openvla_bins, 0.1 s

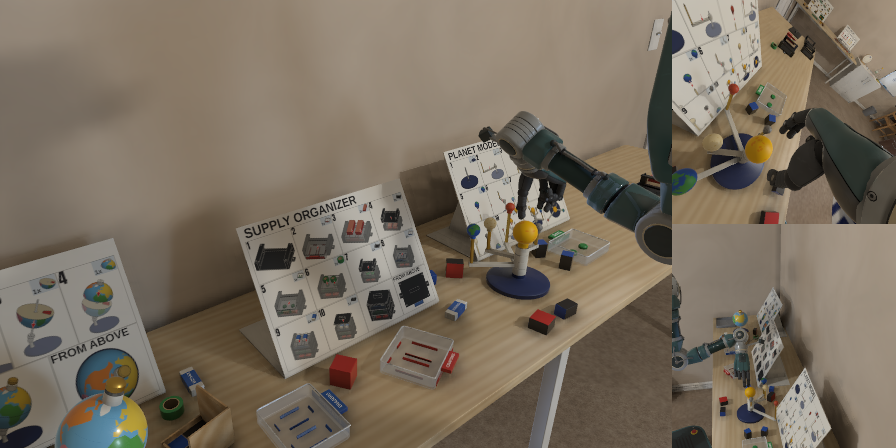R 446 -34 1193, 1 90 44, 83 -26 49, 60, tips 15 10 124, 24 84 125, 6 85 125, -10 40 66, -21 39 59. Base. Camera 709, -2 -90 -44

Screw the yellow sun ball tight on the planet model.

129 124 122 128 116 122 160 128 128 128 128 128 128 128 128 128 128 128 128 128 128 128 128 128 128
